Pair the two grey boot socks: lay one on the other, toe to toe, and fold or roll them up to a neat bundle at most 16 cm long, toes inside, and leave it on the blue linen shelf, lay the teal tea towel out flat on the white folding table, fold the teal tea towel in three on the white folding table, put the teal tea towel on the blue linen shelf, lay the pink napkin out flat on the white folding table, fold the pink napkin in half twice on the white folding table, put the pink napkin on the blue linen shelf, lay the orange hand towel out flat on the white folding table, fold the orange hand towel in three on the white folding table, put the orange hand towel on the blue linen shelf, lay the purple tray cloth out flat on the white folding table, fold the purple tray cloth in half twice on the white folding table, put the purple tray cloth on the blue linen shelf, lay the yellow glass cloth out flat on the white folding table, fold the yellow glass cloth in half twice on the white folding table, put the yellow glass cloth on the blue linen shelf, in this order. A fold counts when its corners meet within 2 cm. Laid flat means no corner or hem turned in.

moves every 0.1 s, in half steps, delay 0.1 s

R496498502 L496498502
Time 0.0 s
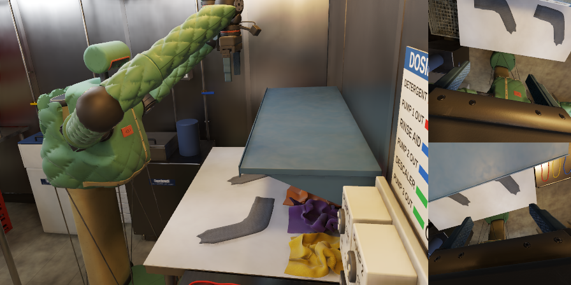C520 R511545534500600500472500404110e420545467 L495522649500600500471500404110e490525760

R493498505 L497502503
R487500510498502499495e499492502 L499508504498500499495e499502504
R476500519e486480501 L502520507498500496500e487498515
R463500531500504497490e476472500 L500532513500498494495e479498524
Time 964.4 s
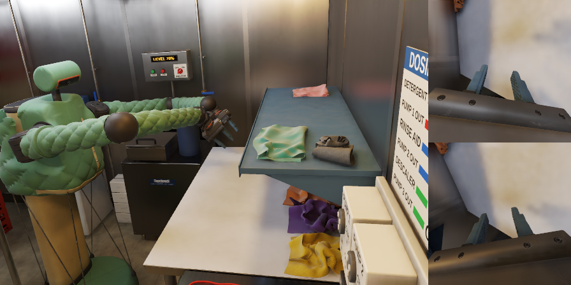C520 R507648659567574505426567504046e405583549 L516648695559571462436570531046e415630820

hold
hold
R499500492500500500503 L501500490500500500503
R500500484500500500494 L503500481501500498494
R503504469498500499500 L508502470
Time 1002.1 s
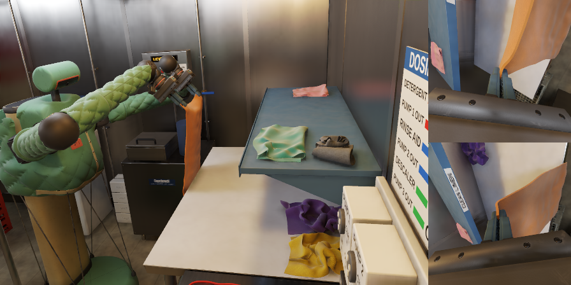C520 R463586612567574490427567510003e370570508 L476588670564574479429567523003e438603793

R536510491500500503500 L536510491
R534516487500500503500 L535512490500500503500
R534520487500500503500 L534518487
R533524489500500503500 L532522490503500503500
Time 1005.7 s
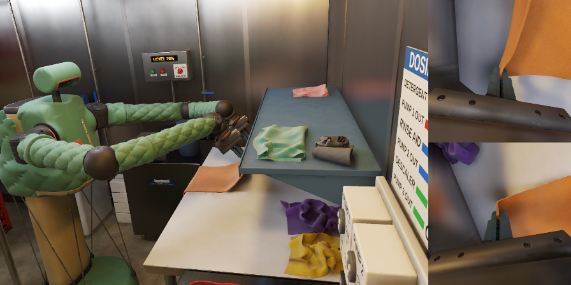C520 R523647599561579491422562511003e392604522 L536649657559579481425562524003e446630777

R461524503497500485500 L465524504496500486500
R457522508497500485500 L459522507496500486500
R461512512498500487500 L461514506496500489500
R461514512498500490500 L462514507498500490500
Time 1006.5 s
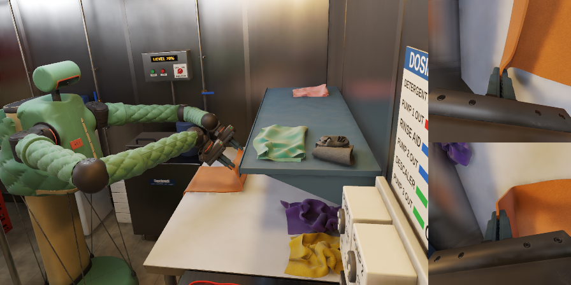C520 R508656602573567490434574509003e385611513 L522659660570567477436574520003e438637789

R465526504498500490500e492524494 L469526505498500490500e494516500
R466530506499500492500 L471526507498500490500
R471528507501500493500 L475522505498500493500
R478520505500500494500 L482516503498500496500
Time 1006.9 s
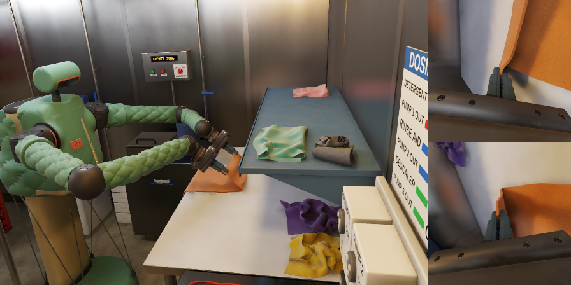C520 R501663604577562489438578508003e382615510 L515665661574562476441578519003e435640793

R483512501500500494500 L487510502498500496500
L492502501
R494500500
hold
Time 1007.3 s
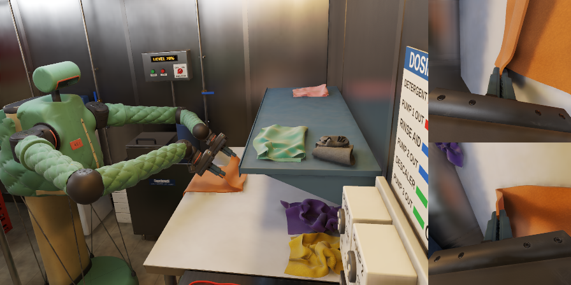C520 R498665604579560489440580508003e381619509 L513668662576561475442579518003e433642795

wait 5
R493500499 L494498498
R488502498 L491498498500498497500
R480504499500500497500 L487500497
R474504499 L482502493500498497500
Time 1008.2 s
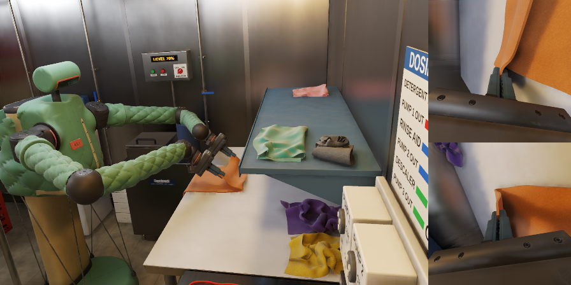C520 R497666604579560489440580508003e380619508 L513668662576560476442580518003e433643795

R473504498498500496500 L481504492500496494500
R473506495498500496500 L482504493
R474508496 L484506494498498496500
R476508498500500497500 L485506495498498496500
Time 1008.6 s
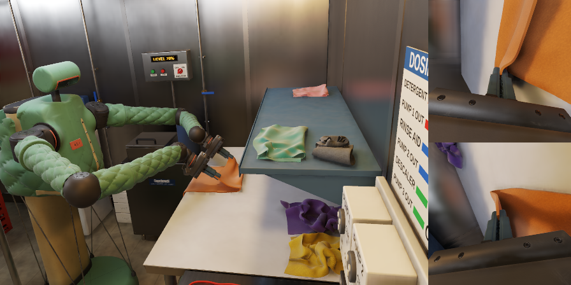C520 R492667604580558489442581507003e378621506 L509669660578558477444581517003e433644794

R479510497500500494500 L487508497500498494500
R480514499e495512496 L485510495
R481516497498500496500 L487512494500498497500
R483514496498500496500 L488512495498498496500
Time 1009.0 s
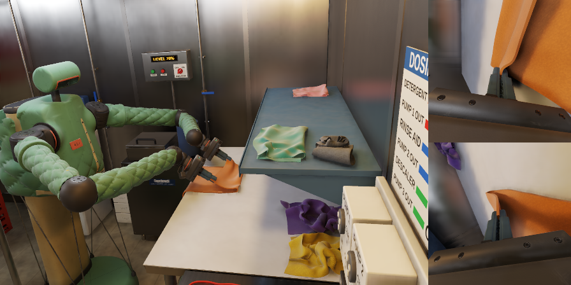C520 R488671604582556489444583507003e376623505 L507672660580556478446583515003e433647794

R486512498 L490508497498498496500
R488508498 L493504496
R494504498501500498500 L495502496
R497500497
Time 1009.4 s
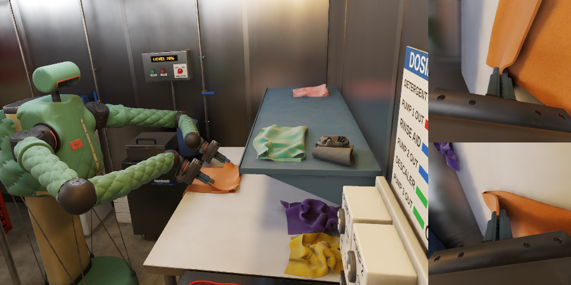C520 R485674603583555488445583507003e375625504 L505674659581555478447584514003e432649793

hold
hold
hold
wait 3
R496494499 L494492498
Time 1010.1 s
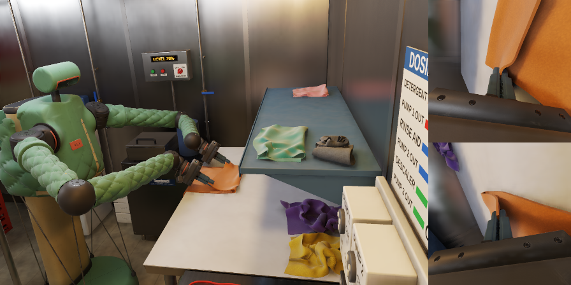C520 R485674603583555489445584507003e374625503 L505675659581555478447584514003e432649793

R496492499 L491490498
R493490499500500497500 L486486498
R488488498 L483484499
R487488497 L483484499
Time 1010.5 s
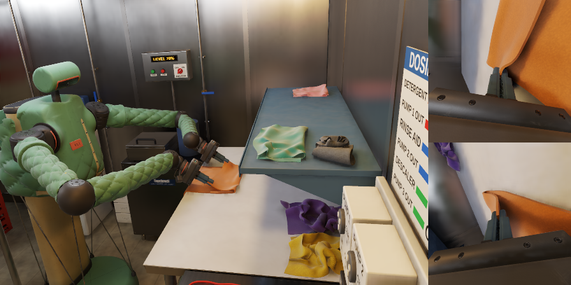C520 R484673603583554489446584507003e374625503 L503673659581555478447584514003e432649793

R490490497 L483488499
R491496498 L480494499
R490502497500498497500 L480500499
R488506498 L483506499500498497500
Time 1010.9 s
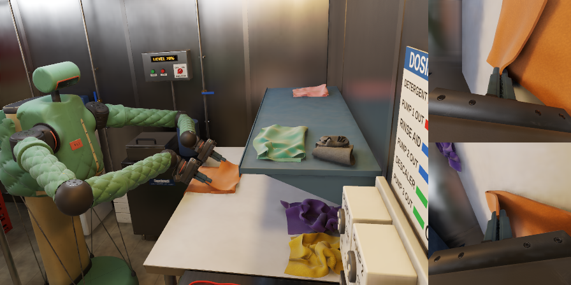C520 R482672603583554489446584507003e373625502 L500672658581555478447584514003e432649794

R487508500500500497500 L483510499
R490506499 L484510500500500497500
R491504498 L489504501
L494500500498500499500
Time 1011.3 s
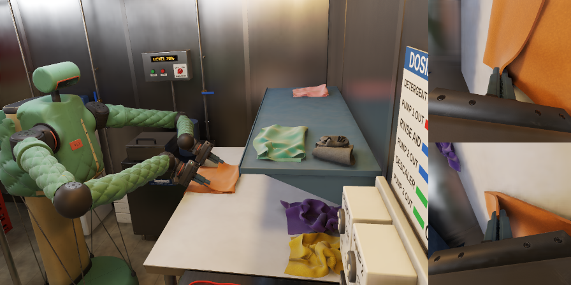C520 R481674603584553489447585507003e372627501 L497674659582553479448585514003e431650794

hold
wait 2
R496498499500500500500 L497496497500500500500
R494500500500500503500 L494498498500500503500
R494502500502500507500 L494502498502500507500e508492491
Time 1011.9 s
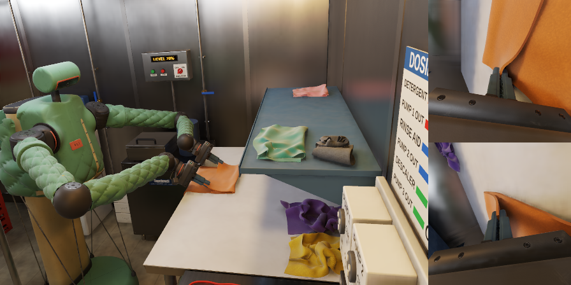C520 R480675603584553489447585507003e371627501 L496675659582553478448585513003e431651795

R493502499502500510500 L494504500503500508500
R493504499501500511500 L494504500504500511500
R493506499502500513500 L492506501502500513500
R494504500502500513500 L493504499502500513500
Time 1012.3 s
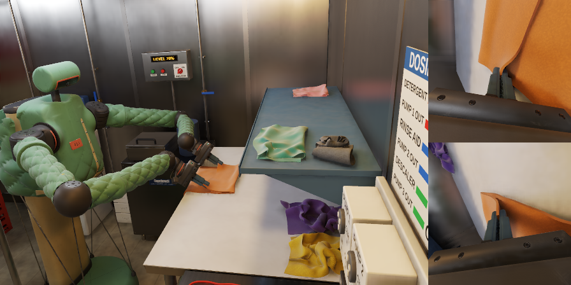C520 R479676603580559489441581507003e372625501 L496676659578559480443581515003e432649794

R493504499501500511500 L493506499504500511500
R493504499501500508500 L494504498503500508500
R496502499502500507500 L496502499502500507500
L496498499
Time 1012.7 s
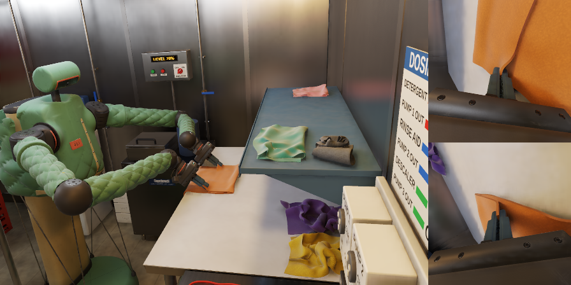C520 R478678603575565490435576508003e372624502 L495678659573566481437576517003e433648793

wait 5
L498498499
hold
hold
hold
hold
R497500500 L498500499
hold
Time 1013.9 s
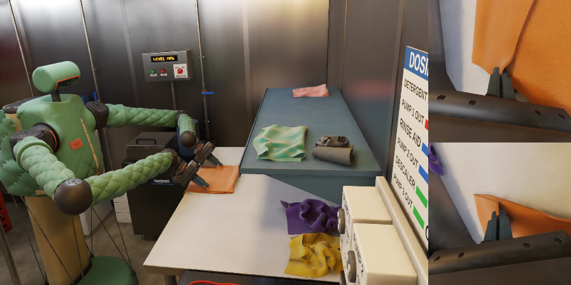C520 R478678603574567491434575509003e372624502 L495678659572567481435574517003e433648793

R497500497
R497500497
hold
R500500500
